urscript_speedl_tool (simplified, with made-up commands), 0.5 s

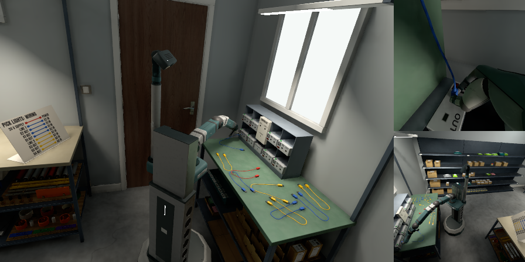R 499 842 1876, 78 60 19, -27 5 96, 3, tips 17 34 123, 16 57 126, 6 45 63. Base. Camera 918, 4 41 91, 100 -10 0

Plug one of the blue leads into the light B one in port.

speedl(in_tool([-0.013, 0.004, 0.005, 0.00, 0.00, 0.02]), a=5)
rq_move(255)
set_thumb([0.000, 0.000, 0.000])
set_index([0.000, 0.000, 0.000])
set_middle([0.000, 0.000, 0.000])
set_base([0.000, 0.000, 0.000])
